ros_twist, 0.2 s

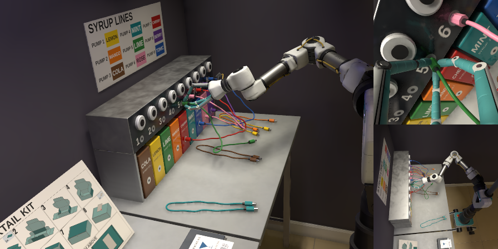R 768 -251 1119, 90 -1 -45, -45 0 -90, 11, tips 0 -16 197, 9 5 198, -8 6 198. Base. Camera 128 1101 1681, 40 -82 -41, -91 -39 -10

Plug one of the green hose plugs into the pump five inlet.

twist: {linear: {x: 0.033, y: -0.001, z: -0.001}, angular: {x: 0.00, y: 0.00, z: 0.00}}
gripper: {position: 0.045}
thumb: {thumb_x: 0.000, thumb_y: 0.051, thumb_z: -0.032}
index: {index_x: -0.055, index_y: -0.039, index_z: -0.050}
middle: {middle_x: 0.055, middle_y: -0.030, middle_z: -0.050}
cmd_vel: {linear: {x: 0.000, y: 0.000}, angular: {z: 0.00}}
